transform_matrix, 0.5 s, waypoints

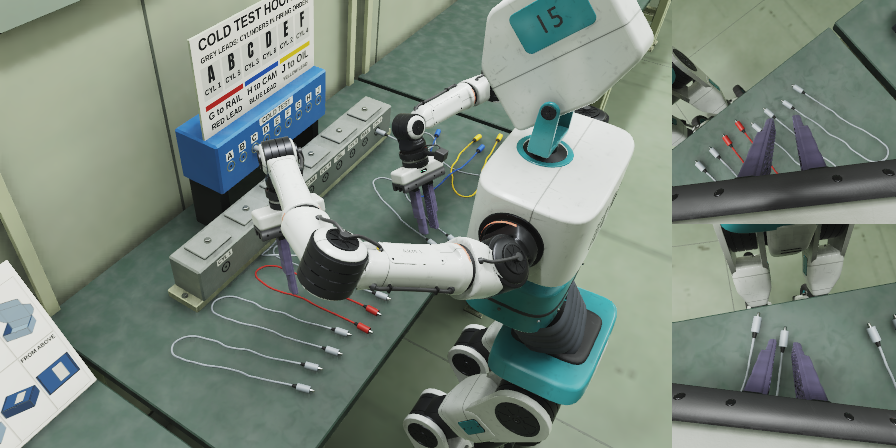R 306 -90 52, -40 14 -91, 33 94 0, 24. L 370 347 200, -32 19 -93, 50 86 0, 27. Base. Camera -123 986 1103, 40 -61 -68, -83 -56 1
right matrix: -0.855 0.335 -0.395 0.306 0.305 0.942 0.138 -0.090 0.419 -0.003 -0.908 0.052; gripper: 0.024
left matrix: -0.802 0.504 -0.320 0.370 0.467 0.864 0.190 0.347 0.372 0.003 -0.928 0.200; gripper: 0.027
base: 0.000 0.000 0.000

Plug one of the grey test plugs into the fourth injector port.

right matrix: -0.859 0.326 -0.394 0.291 0.295 0.945 0.138 -0.085 0.417 0.002 -0.909 0.016; gripper: 0.022
left matrix: -0.802 0.504 -0.320 0.371 0.467 0.864 0.190 0.347 0.372 0.003 -0.928 0.200
